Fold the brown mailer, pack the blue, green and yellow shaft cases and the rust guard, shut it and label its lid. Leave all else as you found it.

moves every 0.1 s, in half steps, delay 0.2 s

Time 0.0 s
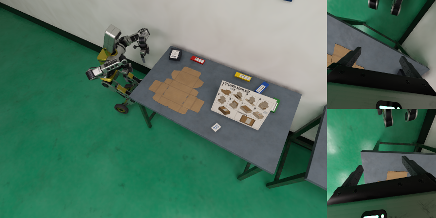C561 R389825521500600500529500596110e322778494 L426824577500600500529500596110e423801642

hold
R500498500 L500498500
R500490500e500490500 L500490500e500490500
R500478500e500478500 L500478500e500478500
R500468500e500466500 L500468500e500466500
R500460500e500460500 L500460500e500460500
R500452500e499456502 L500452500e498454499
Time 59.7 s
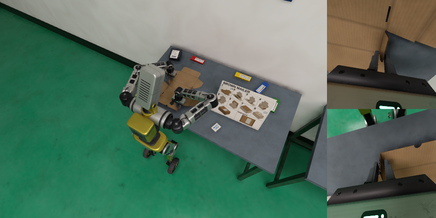C561 R500851446495599491416500554018e558771412 L486856532504600506416500554016e419785502

R500500500500500500497
hold
R500500500500500500497
L500500500500500500497
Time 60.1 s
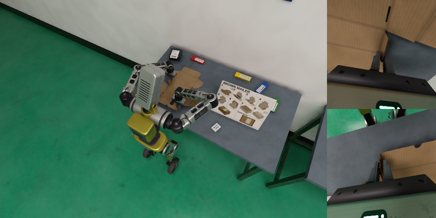C561 R500851446495599491416500554012e558771412 L486856532503600506416500554010e419785502

R500500500500500500497
L500500500500500500497
hold
hold
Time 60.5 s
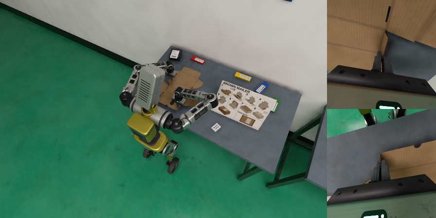C561 R500851446495599491416500554003e558771412 L486856532504600506416500554004e419785502

hold
R501500498501500498500 L497498501500500500500
R502504501506500496500 L497494497499500502508
R504508506511500491500 L492490491497500503500
R509504518516502489500 L489484482494502504500
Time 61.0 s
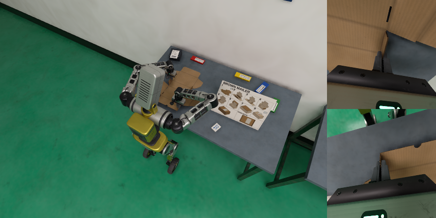C561 R500851447495600492416500554003e558771412 L486855532504600505416500554002e419785502

R511496529521502488500 L484478471490502505500
R517490537520502490500 L481478462487502506508
R523488546518500491500 L478484453485502508500
R527490551509500497500 L475492449487502506500
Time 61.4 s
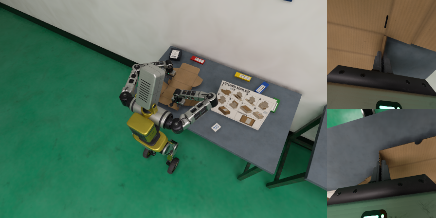C561 R502851450503600503416501554003e557770412 L483852528500600502415499553004e417783503

R528494556501502503508e494494506 L475498447489502502500
R526498555496502507500e496502507 L479506451502502494508
R523504552492502510500 L482512452516502484500
R518508546489502513508 L486516455523504480508
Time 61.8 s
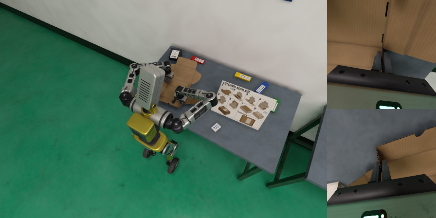C561 R508850458505600504416502553006e556769413 L477850520497600499415498553007e411782504

R518512542492502512500 L488520460521504482500
R516516539495502509508 L489526465516504484508
R514524534 L490528467513504487500
R508518522499500504500 L494520479507502492500
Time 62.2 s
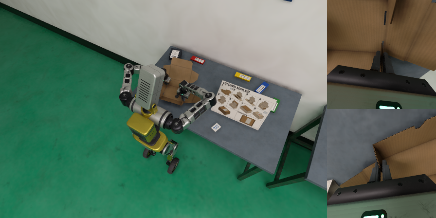C561 R512852466498600495416501554007e555772415 L474853513509598518415498553009e400781504

hold
hold
hold
R497504503502490501500 L499506496498492499500
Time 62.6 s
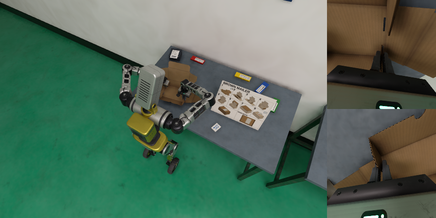C561 R514854469497600493416501553007e554775417 L472855511514596523415499553009e396783504

R499504504502480501500 L495506496496480499500
R499504504501476503508 L492504499496476501508
R501502504501476503508 L491504501497476501508
R499500502502484501508 L496502501500486500508
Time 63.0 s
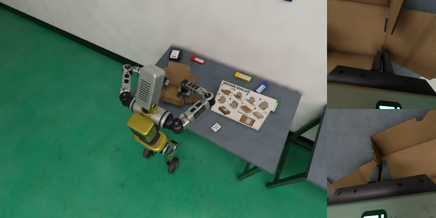C561 R514855469498600493411501545006e554775417 L471856511512597523411500545007e396783504

R500500500500494500508 L498502499500496500508
R500500500500500500508 L500502500500500500508
L501502498500500500508
hold
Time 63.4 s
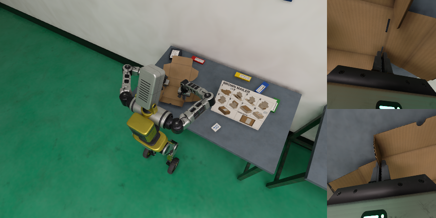C561 R514855469498600494407500536003e554775417 L470856511509597524407500537004e396784504

L501502498500500500508
hold
R500500500500500500508
R500500500500500500490 L501502498498500499526
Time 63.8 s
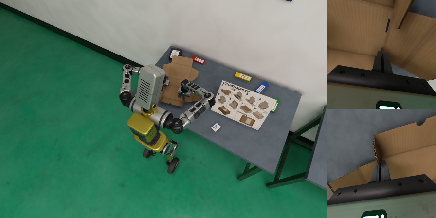C561 R514855469498600494407500537003e554775417 L470856511509596525407499536004e396784504

hold
hold
hold
L499496504497500501500
